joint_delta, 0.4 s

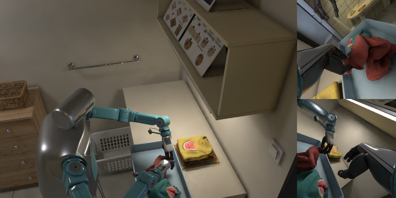R joints 80 75 -66 120 83 -35 6, 524 -225 243, 32 28 -90, 68 59 43, 42, tips 15 18 124, 21 75 125, 4 75 125. L joints 75 8 -55 63 81 -71 -42, 577 -33 117, 1 -10 -100, -12 99 -10, 3, tips 16 -41 123, 20 -59 125, 4 -60 124. Torso joints 265. Base. Camera 300 -1090 1378, 13 79 -60, 98 -18 -3

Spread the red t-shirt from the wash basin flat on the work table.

R495510515502579530425501t500500500 L483585559669498519631497t501487495i500511496m501505498 B500500500
